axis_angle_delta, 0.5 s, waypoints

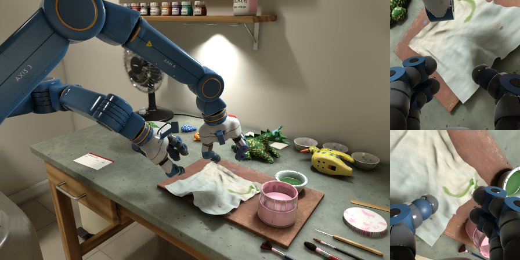R 598 -346 129, 34 -8 -94, 59 -76 28, 37, tips 0 -31 116, 15 29 117, -15 29 117. L 504 -252 116, 61 -35 -71, -71 -64 -30, 38, tips 0 31 116, 15 -29 117, -15 -30 117. Camera -23 -741 491, 72 59 -37, 63 -78 -1

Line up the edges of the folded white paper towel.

right position: -4.8 -1.8 -0.8; rotation: -0.42 0.03 0.90 14.7; gripper: 3.2; thumb: 0.0 0.4 0.0; index: 0.0 -0.2 0.1; middle: 0.0 -0.1 0.1
left position: -0.6 1.3 -0.8; rotation: 0.35 -0.02 -0.94 14.5; gripper: 3.4; thumb: 0.0 -0.2 0.0; index: 0.0 0.1 0.1; middle: 0.0 0.1 0.1
